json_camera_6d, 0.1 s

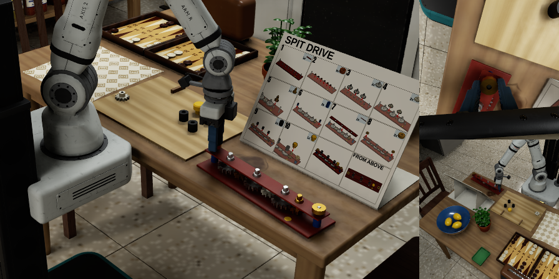R 15 8 1693, -3 87 50, 36 -46 81, 28. Base. Camera 920, 3 -86 -50
{"arm": {"position": [0.015, 0.008, 1.693], "rotation": [-0.933, -0.207, 0.294, 0.358, -0.456, 0.815], "gripper": 0.028}, "base": [0.000, 0.000, 0.000]}

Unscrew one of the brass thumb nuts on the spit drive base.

{"arm": {"position": [0.016, 0.007, 1.693], "rotation": [-0.953, -0.179, 0.245, 0.302, -0.468, 0.831], "gripper": 0.019}, "base": [0.000, 0.000, 0.000]}
